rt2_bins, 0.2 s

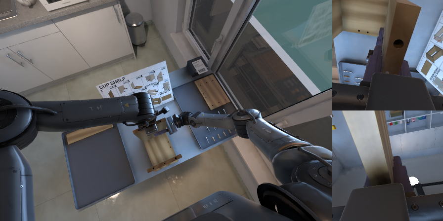R 375 -26 137, 0 100 0, -100 0 0, 20. L 375 -13 272, 0 0 -100, 100 -1 0, 20. Base. Camera 208 -21 964, 30 -13 -94, -40 -92 0

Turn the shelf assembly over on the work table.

0 128 128 128 128 128 128 254 128 128 127 128 128 128 254 128 128 128
